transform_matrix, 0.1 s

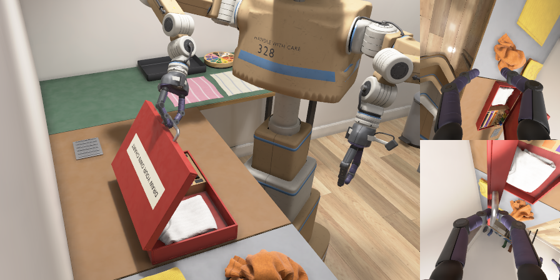R 559 -139 307, 70 29 -65, -70 47 -54, 0, tips 0 -2 144, 0 7 148. L 452 352 246, 43 -4 -90, 89 -10 44, 40, tips 0 28 146, 0 -28 147. Base. Camera 1334 498 905, -70 -45 -55, -55 84 1
right matrix: -0.154 -0.697 0.700 0.559 -0.831 0.474 0.290 -0.139 -0.535 -0.537 -0.652 0.307; gripper: 0.000; thumb: 0.000 -0.002 0.144; index: 0.000 0.007 0.148
left matrix: 0.105 0.895 0.434 0.452 0.994 -0.099 -0.036 0.352 0.011 0.435 -0.900 0.246; gripper: 0.040; thumb: 0.000 0.028 0.146; index: 0.000 -0.028 0.147
base: 0.000 0.000 0.000

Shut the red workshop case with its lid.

right matrix: -0.145 -0.690 0.709 0.533 -0.837 0.467 0.284 -0.123 -0.527 -0.553 -0.645 0.291; thumb: 0.000 0.007 0.140; index: 0.000 -0.015 0.136
left thumb: 0.000 0.029 0.146
